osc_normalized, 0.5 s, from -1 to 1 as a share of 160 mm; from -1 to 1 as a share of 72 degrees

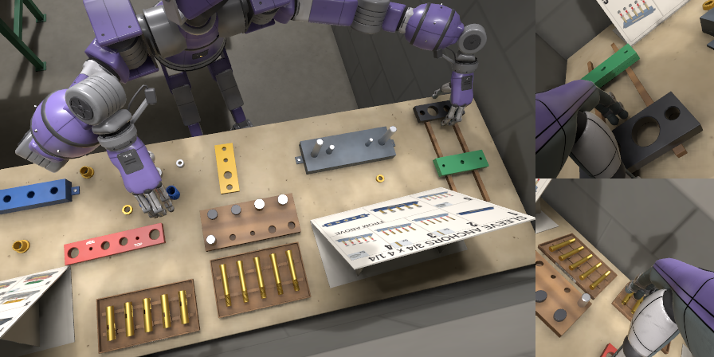R 480 -227 249, 0 0 -100, 100 0 0, 96, tips 15 -12 123, 21 106 124, 4 106 125, -13 107 122. L 506 647 27, 0 0 -100, -98 21 0, 84, tips 15 3 124, 24 -96 125, 7 -96 125, -10 -40 66. Base. Camera 748 -120 920, -27 16 -95, 41 91 4

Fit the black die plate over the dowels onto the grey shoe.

[0.000, 0.000, 0.000, 0.000, 0.000, 0.000, -1.00, 0.000, 0.000, 0.000, 0.000, 0.000, 0.000, 0.000, 0.000, 0.000, 0.000, 0.000, 0.000, -0.001, -0.024, -0.002, 0.000, 0.000, 0.000, -0.43, 0.000, -0.050, 0.000, 0.000, 0.042, 0.000, 0.000, 0.044, 0.000, 0.000, 0.000, 0.000, 0.000, 0.000, 0.000]
